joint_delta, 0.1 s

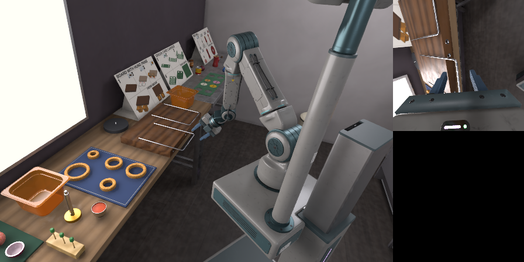R joints 2 45 -12 126 121 40 -70, 561 -6 77, 54 35 -77, -64 -42 -64, 55. Torso joints 580. Base. Camera -318 692 833, 66 -51 -55, -58 -81 7

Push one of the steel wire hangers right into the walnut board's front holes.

R504508500501513520484500 B500500500
